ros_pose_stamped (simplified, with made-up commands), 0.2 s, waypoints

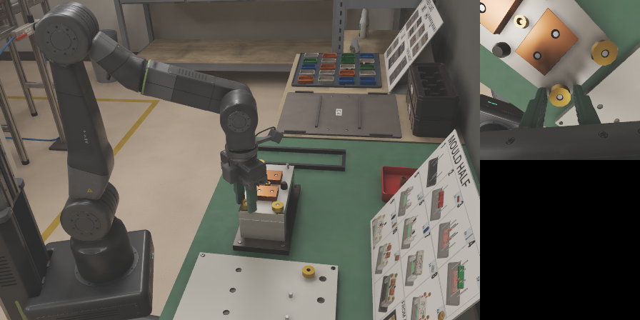R 430 -105 95, 0 0 -100, 47 -88 0, 34. Camera 349 -964 742, 7 85 -53, 99 -13 -7
pose: {position: {x: 0.4305, y: -0.1054, z: 0.0951}, orientation: {x: -0.971, y: -0.240, z: -0.003, w: 0.001}}
gripper: {position: 0.0337}

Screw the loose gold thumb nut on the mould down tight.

pose: {position: {x: 0.4303, y: -0.1058, z: 0.0952}, orientation: {x: -0.750, y: -0.662, z: -0.003, w: -0.001}}
